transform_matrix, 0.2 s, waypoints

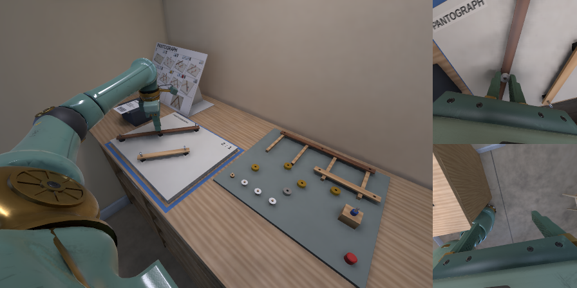R 380 -469 1098, 0 0 -100, 0 -100 0, 110. L 433 639 913, 0 0 -100, -56 -83 0, 18. Base. Camera 159 59 1311, 56 53 -63, 69 -73 0
right matrix: 1.000 0.000 0.000 0.380 0.000 -1.000 0.000 -0.469 0.000 0.000 -1.000 1.098; gripper: 0.110
left matrix: 0.832 -0.555 0.000 0.433 -0.555 -0.832 0.002 0.639 -0.001 -0.002 -1.000 0.913; gripper: 0.018
base: 0.000 0.000 0.000

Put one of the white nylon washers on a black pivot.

left matrix: 0.832 -0.555 0.003 0.432 -0.555 -0.832 0.003 0.638 0.001 -0.004 -1.000 0.909; gripper: 0.000
